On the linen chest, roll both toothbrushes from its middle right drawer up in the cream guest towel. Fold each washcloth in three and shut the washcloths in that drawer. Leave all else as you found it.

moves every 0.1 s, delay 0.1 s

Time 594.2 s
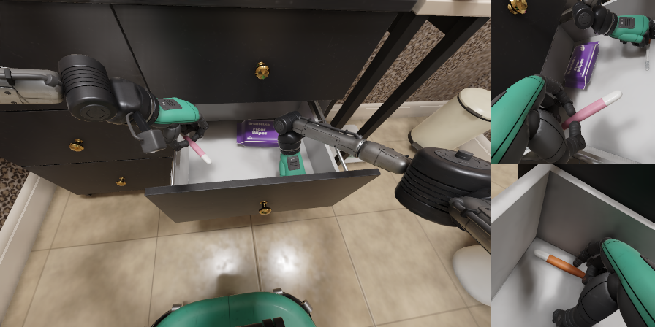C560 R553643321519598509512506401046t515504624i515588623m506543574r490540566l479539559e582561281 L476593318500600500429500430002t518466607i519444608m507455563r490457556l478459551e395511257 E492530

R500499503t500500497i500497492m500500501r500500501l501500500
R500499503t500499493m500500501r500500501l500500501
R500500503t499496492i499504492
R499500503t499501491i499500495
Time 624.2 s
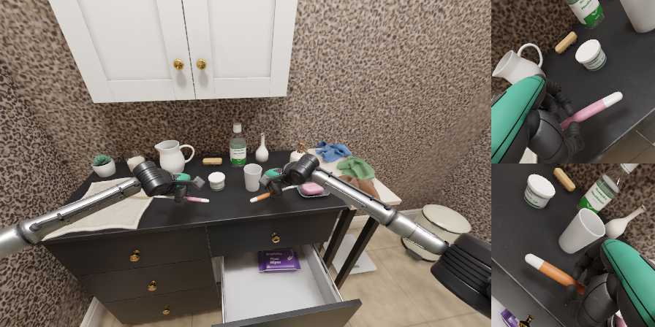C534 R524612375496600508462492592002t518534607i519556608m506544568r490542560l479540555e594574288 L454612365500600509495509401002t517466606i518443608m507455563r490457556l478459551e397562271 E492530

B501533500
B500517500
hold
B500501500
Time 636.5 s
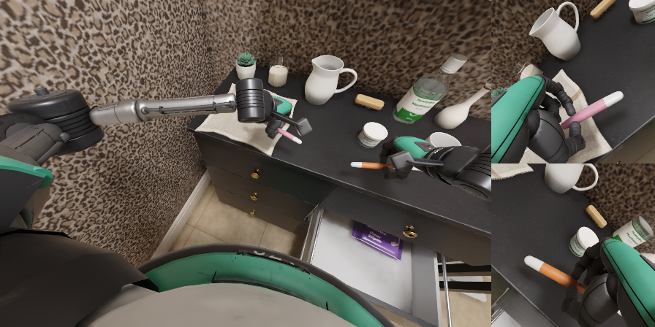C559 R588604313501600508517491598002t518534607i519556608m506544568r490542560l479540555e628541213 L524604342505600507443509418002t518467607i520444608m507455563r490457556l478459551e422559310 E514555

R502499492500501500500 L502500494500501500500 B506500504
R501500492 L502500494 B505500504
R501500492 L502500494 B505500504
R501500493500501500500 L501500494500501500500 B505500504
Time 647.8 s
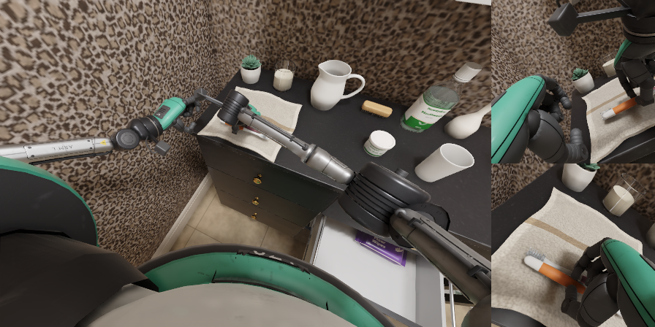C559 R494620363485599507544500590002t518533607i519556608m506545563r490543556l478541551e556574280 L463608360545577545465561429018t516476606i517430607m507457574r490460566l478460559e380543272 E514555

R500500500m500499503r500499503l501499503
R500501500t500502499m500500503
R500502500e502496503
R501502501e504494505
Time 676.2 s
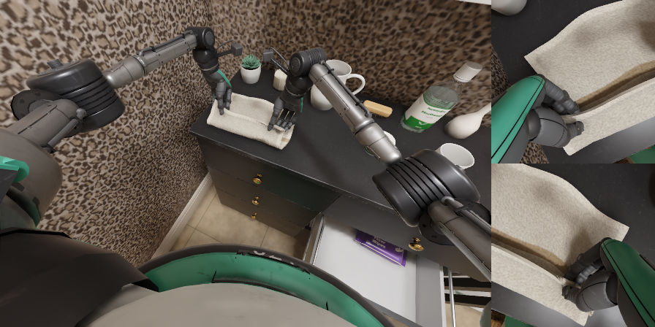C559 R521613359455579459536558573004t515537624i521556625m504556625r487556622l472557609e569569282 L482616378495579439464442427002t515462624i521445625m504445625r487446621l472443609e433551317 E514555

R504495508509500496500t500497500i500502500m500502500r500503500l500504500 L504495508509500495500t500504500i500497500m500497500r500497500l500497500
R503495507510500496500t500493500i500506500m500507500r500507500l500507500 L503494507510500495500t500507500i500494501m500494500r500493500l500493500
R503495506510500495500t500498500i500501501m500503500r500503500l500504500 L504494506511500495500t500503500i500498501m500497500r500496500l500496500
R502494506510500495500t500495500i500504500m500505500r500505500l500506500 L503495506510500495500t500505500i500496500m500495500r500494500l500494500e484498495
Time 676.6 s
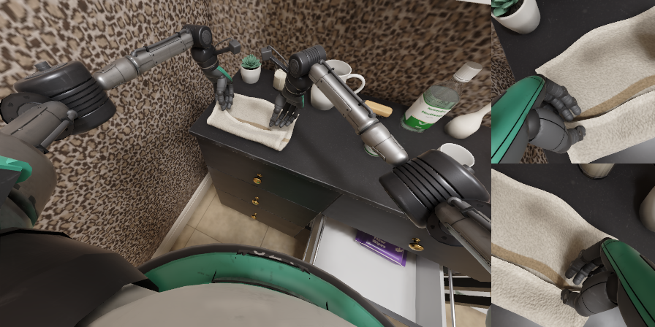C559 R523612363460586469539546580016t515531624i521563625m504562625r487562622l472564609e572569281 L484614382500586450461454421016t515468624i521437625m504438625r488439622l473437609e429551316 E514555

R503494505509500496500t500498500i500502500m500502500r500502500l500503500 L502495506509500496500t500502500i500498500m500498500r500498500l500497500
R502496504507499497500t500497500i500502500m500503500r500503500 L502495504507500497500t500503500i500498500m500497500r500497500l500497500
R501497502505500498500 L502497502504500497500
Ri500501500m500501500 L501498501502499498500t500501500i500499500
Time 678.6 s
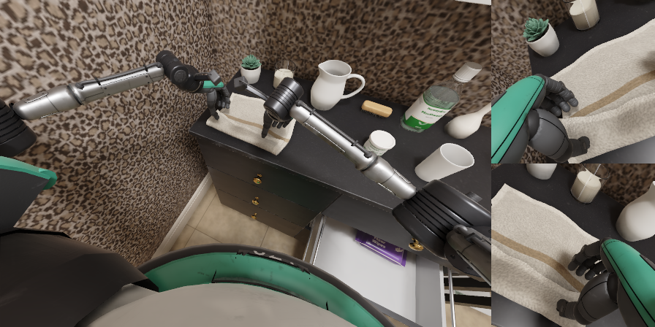C559 R517610353480598503544506590048t515516624i521578625m504578625r487579622l473581610e579577273 L480613373515598489456497410050t515485624i521421626m504421625r487420622l472418610e401551300 E514555

R493505486505500496500t500498500i500501500m500502500r500502500l500502500 L494506487505500498500t500502500i500498500m500499500r500498500l500498500
R493507487504499497500t500495500i500505500m500505500r500505500l500505500 L495509489505500499500t500505500i500496500m500496500r500495500l500496500
R494510488504499497500t500498500i500502500m500502500r500502500l500501500 L496510491504501499500t500502500i500498500m500498500r500498500l500499500
R496511491504499497500t500496500i500504500m500504500r500504500l500503500 L497511494503501499500t500503500i500497500m500496500r500497500l500497500
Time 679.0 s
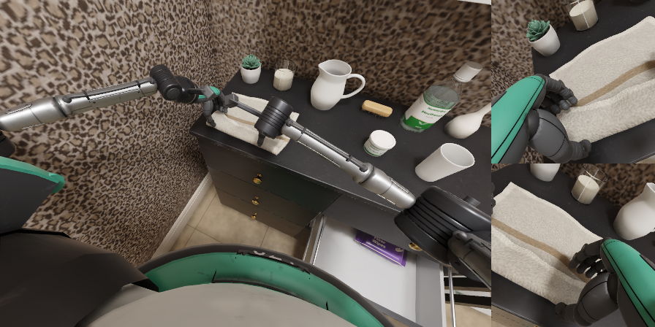C559 R515612348485598510543497590056t515512624i521582625m504583625r487583622l472586610e580579271 L478616369518598496456504410058t515489624i521417626m504417625r487416622l472414610e396551295 E514555

R498512494t500497500 L499510497502500499500t500502500m500498500
R499512498501500499500 L500510499
R500511500 L500510500l500499499
R500509500l500501500 L500508500l501500500
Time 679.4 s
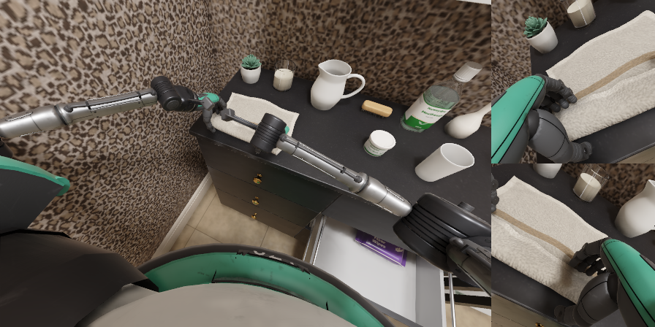C559 R514617346488598513543493590062t515508624i521585625m504585625r487586622l472588610e580581268 L478620368519598498456507411062t515492624i521415626m504415625r487414622l472412610e395552294 E514555

R500506499 L500506500
R501504499
R501502500l500502499 Ll499499500
Rr501500500 Lm500499500
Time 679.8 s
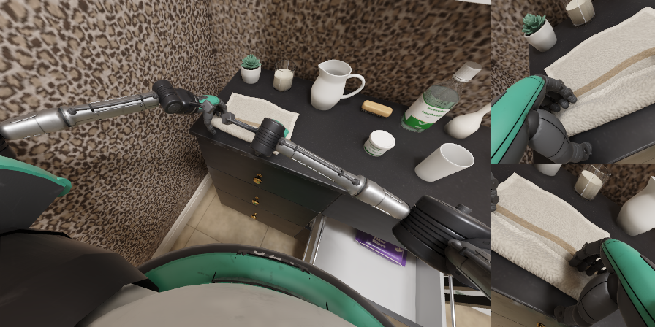C559 R514619346488598514543493590062t515508624i521585625m504586625r487586622l472588610e580582268 L478622368519598499456507411062t515492624i521415626m504415625r487414622l473412610e395553294 E514555

L500502500
Rt500502500i500498500m500498500r500498500l500501500 Lt500498500i500502500m500502500r500502500
R500501500t500505500i500497500m500499500r500494500l500495499 L500501500t500495500m500501500r500506500l500506500
R500500500t500502500m500498500r500498500l500500499 L500500500t500490500i500504500m500502500l500507500
Rt500502500m500499500r500494500l500497499 Lt501486499i499507500m500504500r500506500
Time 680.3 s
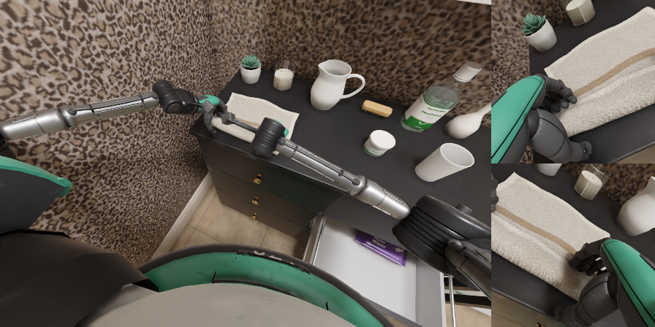C559 R514619346488598514543493590059t515510624i521584625m504585625r488584622l473586610e580582268 L478622368519598499456507411059t515490624i521416626m504415625r487416622l472414610e395553294 E514555

Rt500506500i500496500m500497500r500495500l499496500 Lt500501500i499500500m500500501r500501500l500499499
Rt500499500i500499500m500500501r500498500l500498500 Li500500499m500502501
Rt500505500i500497500m500498500r500497500l500496500 Lt499507501i500499500
Rt500499500i499500500m500498500r500502500l500502500 Lt500502500m500502500
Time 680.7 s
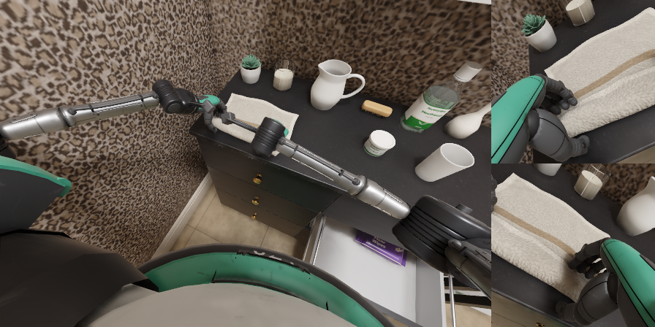C559 R514619346488598514543493590053t515514624i521581625m504583625r488580622l472581609e580582268 L478622368519598498456507411052t515485624i521419625m504418625r487419622l472417609e395553294 E514555

Rt500502500i500498500m500497500r500499500l500499500 Lt500498500i500502500m500503500r500502500l500502500
Rt500502500m500499500r500496500l500497500 Lt500496500m500501500r500505500l500506500
Rt500507499i500496500m500499500 Lt501491500i500504500m500502500r500506500
Rt500501500i500499500r500499500l500499500 Lt500499500i500501500m500501500r500503500l500502500
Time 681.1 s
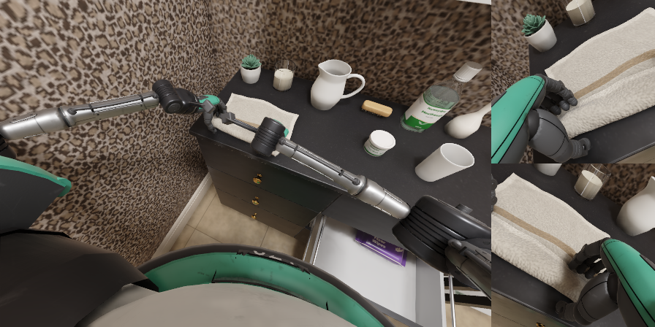C559 R514619346488598514543493590050t515515624i521579625m504581625r488579622l472580609e580582268 L478622368519598499456507411051t515486624i521420625m504419625r487420622l472419609e395553294 E514555

Rt500504500i500497500m500498500r500496500l500498500 Lt500495499i500503500m500503500r500505500l500503500
Rt500499500r500499500l500501500 Lt500501500i501500500m500501500r500501500l501500500
Rt500501500i500496500m500495500r500497500l500498500 Lt500496500i500502500r500503500l500502500
Lt500491499i500505500m500502500r500503500l500502500
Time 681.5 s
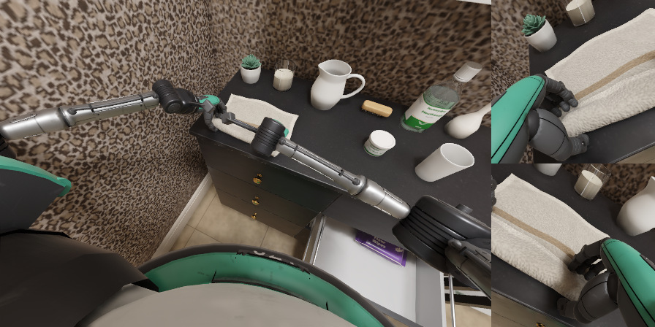C559 R514619346488598514543493590044t515519624i521577625m504580625r488576622l472578609e580582268 L478622368519598499456507411044t515480624i521423625m504421625r488424622l472423609e395553294 E514555

Rt500501500m500496500 Lt501485497i500508499m500504499
Rt500503500i500498500m500500501r500496500l500496500 Lt501487497i500507499m500505499r500504500l500503500
Rt500509499i500496499m500499500r500496500 Lt500494499r500505500l500503500
Rt501513498i500493499m500498500r500496500l500497500 Lt500500501i500502500m500503500l500503500
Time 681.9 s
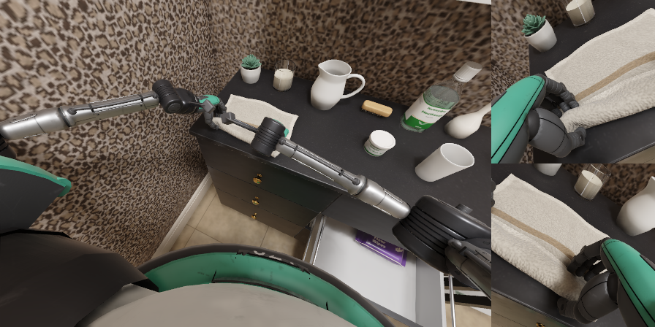C559 R514619346488598514543493590040t515520624i521574625m504576625r488574622l472576609e580582268 L478622368519598498456507411028t516470622i521428625m504424624r488426622l472425609e395553294 E514555

Rt501512498i500493499m500497500r500496500l500497500 Lr500504500l500503500
Rt501509498i500493499m500496500r500496500l500497500 Li500502500
Rt500507498i500494499m500496499r500496500l500496500 Lt500497500i500503500m500503501r500503500l500502500
Rt500506499i500494499m500496500r500496500 Lt500493498i500505499m500504500
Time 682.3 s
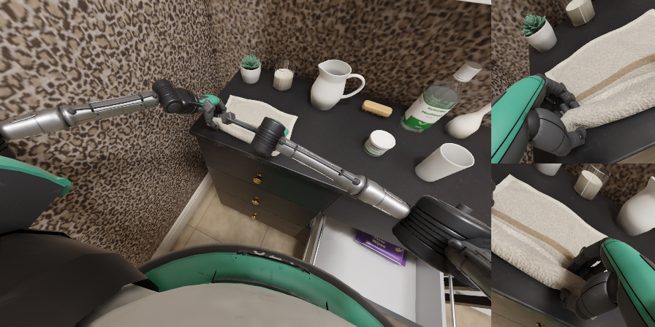C559 R514619346488598514543493590024t516531623i521569625m504573625r488570622l472571609e580582268 L478622368519598498456507411028t516471623i521429625m504426624r488430622l472429609e395553294 E514555

Ri500494499l500497500 Lt500491498i500506499r500503500l500502500
Rt500506499i500493499m500498500r500497500 Lt500491497i499507499m500504499r500503500l500502500
Rt500506499m500498500r500497500l500498500 Lm500504499
Rt500507498i499493499m500497500r500497500l500498500 Lt501493498i500507499r500502500l501502500
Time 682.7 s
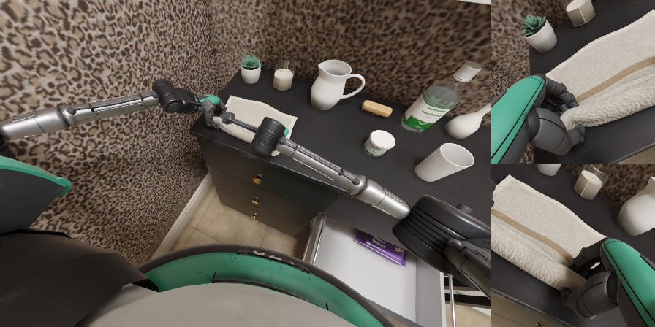C559 R514619346488598514543493590019t516534622i521567625m504569624r488567622l472568609e580582268 L478621368519598499456507411021t516466623i521431625m504429625r488433622l472431609e395553294 E514555

hold
Rt500507498i499492498r500497499l501498500
Rt500507498m500498500 Lt501493498m500502500r500501500l500501500
Ri500491498 Li499507498
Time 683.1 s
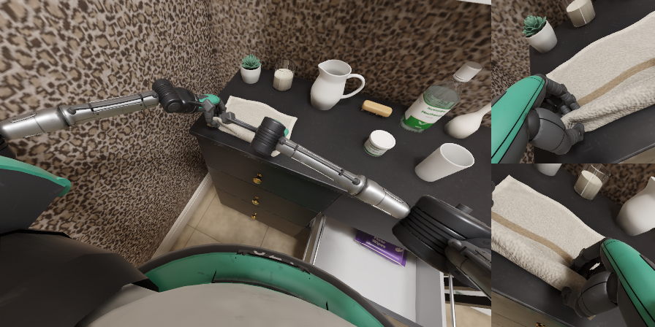C559 R514619346488598514543493590017t516535622i520567625m504567624r488564622l472566609e580582268 L478621368519598499456507411018t516465622i521432625m504431624r488435622l473433609e395553294 E514555

Rl500499500 L499503499i499506499m500503500r500501500
hold
hold
Ri500492498r500499500l500499500 Lr500501500l500501500
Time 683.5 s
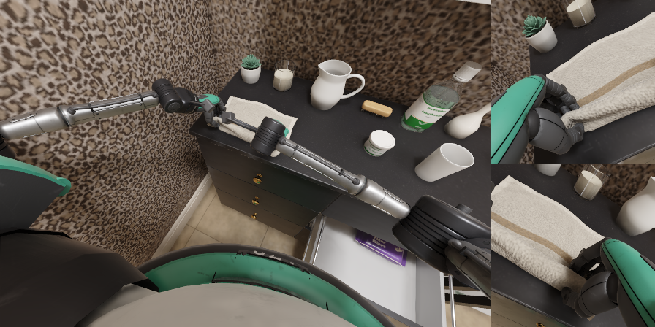C559 R514619346488598514543493590017t516534623i521566625m504566625r488563621l473564609e580582268 L478621368519598499456507411017t516465622i521434625m504432624r488435622l473434609e395553294 E514555

Rt500506499 Lt501493498
hold
Rt500505499i500493499r499499500 Lr500501500
Rt500505499r499498500 Li500506498
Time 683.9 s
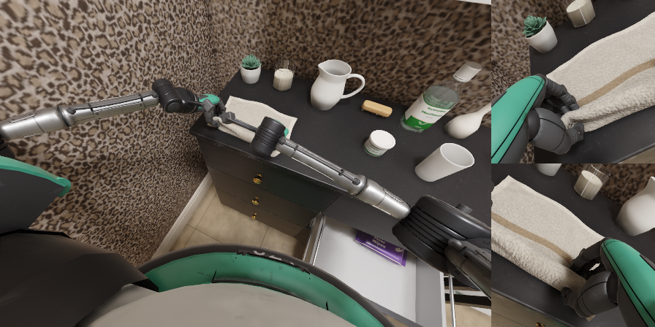C559 R514619346488598514543493590017t516534623i521566625m504566625r488563621l473563609e580582268 L478621368519598499456507411017t516465622i521434625m504432624r488436622l472435609e395553294 E514555

Rt500504499
Rt500503499i500494498r500498500l500499500 Lm500503500
Rt500502500i500495499 Lt501492498
Rt499501500
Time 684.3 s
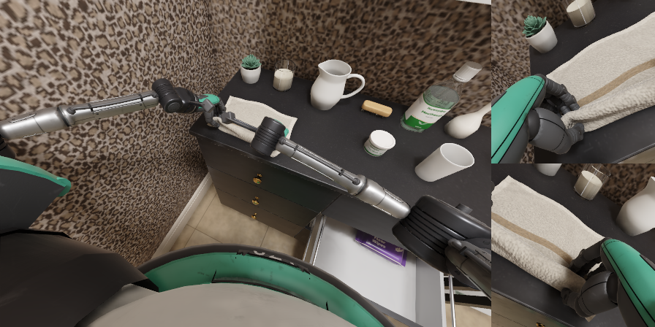C559 R514619346488598514543493590018t516533623i521566626m504566625r487561622l473563609e580582268 L478621368519598499456507411017t516465622i521434624m504432625r488436622l472435609e395553294 E514555

Ri500496499
Lt501493498l500501500
Rt500501500m500500501 Li499506499r499501500
Ri500497500 Lt500494498
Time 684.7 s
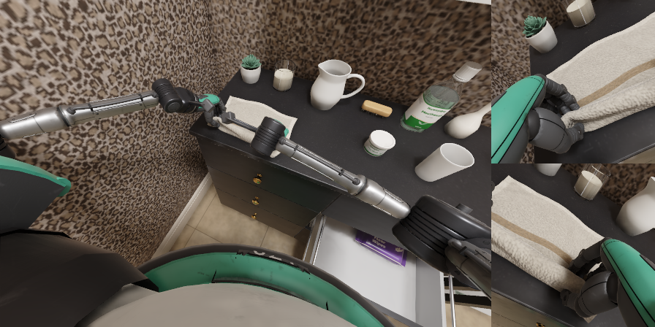C559 R514619346488598514543493590019t515531624i521565626m504566624r487561622l472562609e580582268 L478621368519598499456507411017t516464623i521434624m504432625r488436622l472435609e395553294 E514555

hold
Rt500501500l500499500
Rr500498500 Li500505499
Lt501495498
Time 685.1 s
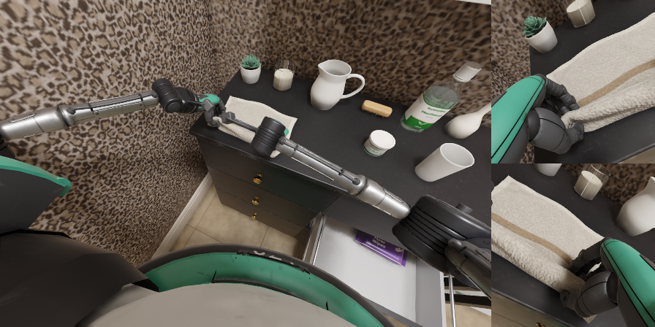C559 R514618346488598514543493590020t516530624i521565626m504566625r487561622l472562609e580582268 L478621368519598499456508411017t515465623i521434625m504432625r487437622l472436609e395553294 E514555

Lt500495499
hold
hold
Lt500495499r500501500
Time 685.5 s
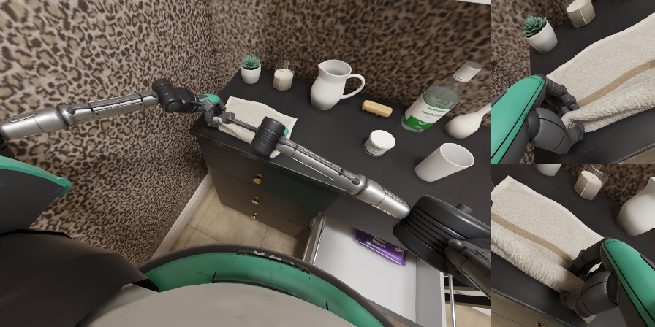C559 R514618346488598514543493590021t516530625i521565626m504566625r487560622l472561609e580582268 L478621368519598499456508411017t515465623i521434625m504432625r487437622l472436609e395553294 E514555

Lt500496499l500501500
Li500504500
Lt500497499m500502500
hold
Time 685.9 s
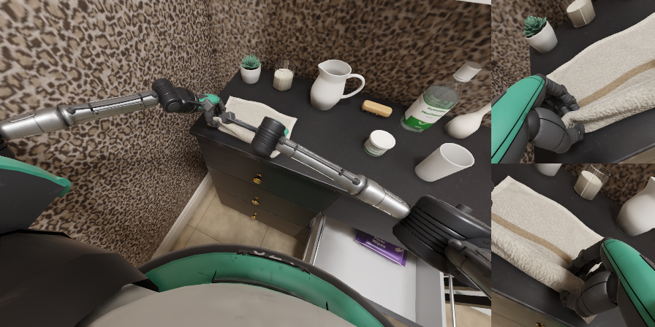C559 R514618346488598514543493590021t516530625i521565626m504566625r487560622l472561609e580582268 L478621368519598499456508411017t515465623i521434625m504432625r487438622l472436609e395553294 E514555

Lt500498500i500503499r500501500
Lt500499500
Lt500499500i500502500m500501500
Lt500499500i500501500
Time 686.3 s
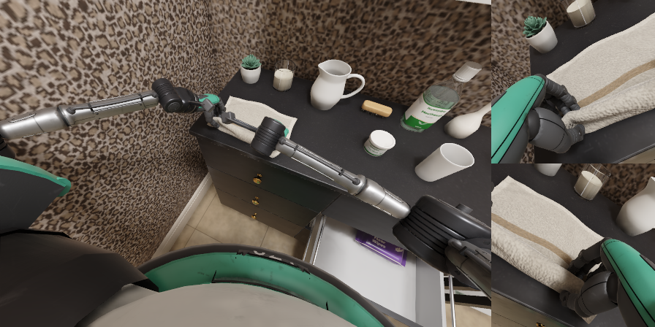C559 R514618346488598514543493590021t515530625i521565626m504566625r487560622l472561609e580582268 L478621368519598499456508411018t515467624i521435625m504433625r487438622l472437609e395553294 E514555

Lt500499500
Lt500499500l500501500
Lt500500499
Lt500500499
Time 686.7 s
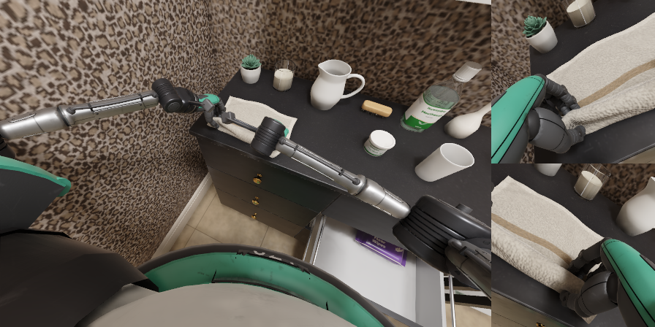C559 R514618346488598514543493590021t515530625i521565626m504566625r487560622l472561609e580582268 L478621368519598499456507411020t515468624i521434625m504432625r487438622l472437609e395553294 E514555

Lt500499500
Lt500496500i500502500
Lt501492498i500504499m500502499
Lt501494498
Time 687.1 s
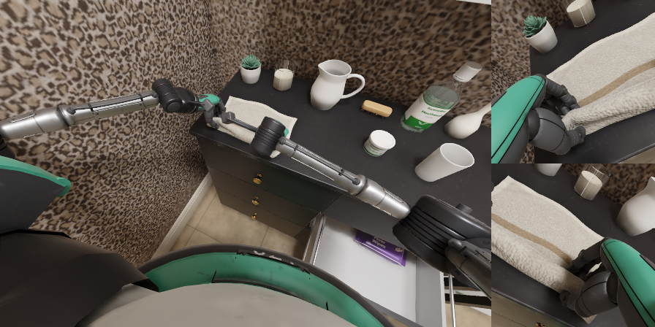C559 R514618346488598514543493590021t515530625i521565626m504566625r487560622l472561609e580582268 L478621368519598499456507411021t515469624i521434625m504433625r487438622l472437609e395553294 E514555

Lt500495499m500502500
Lt500497500i499502500
Lt500496499i499503499
Lt500497499i500503500
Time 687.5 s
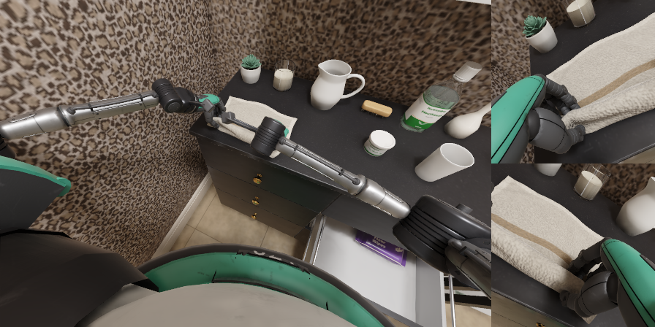C559 R514618346488598514543493590021t515529625i521565626m504566625r487560622l472561609e580582268 L478621368519598499456507411018t515467624i521435625m504433625r487438622l472437609e395553294 E514555

Lt500498500i500502500m500501500r500501500
Lt500499500
Lt500499500i500501500
Lt500499500
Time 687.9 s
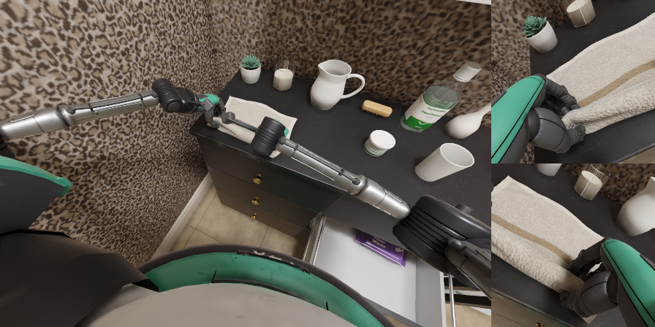C559 R514618346488598514543493590021t515529625i521565626m504566625r487560622l472561609e580582268 L478621368519598499456507411019t515468624i521435625m504433625r487439622l472437609e395553294 E514555

hold
Lt500499500
Lt500499500
Lr500501499
